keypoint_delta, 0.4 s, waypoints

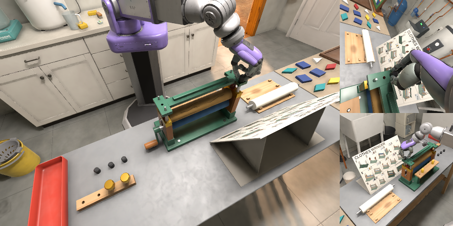R 231 342 449, 0 100 0, 94 0 -35, 12, tips 16 34 122, 24 60 122, 7 62 122, -8 29 70, -16 30 61. Base. Camera 586, -6 76 65, 100 7 0

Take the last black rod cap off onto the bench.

R500493500511500495490500503t502518493i498493498m499490496r500499495l501500498
